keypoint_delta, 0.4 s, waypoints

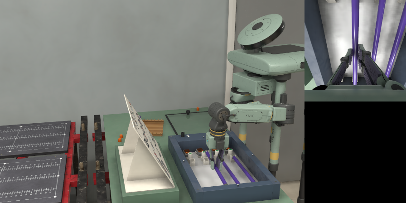R 255 783 1463, -1 100 6, 99 0 15, 14. Base. Camera 1675, -1 32 95, 100 2 0

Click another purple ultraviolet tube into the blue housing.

R499511501514500503486500498 B500500500
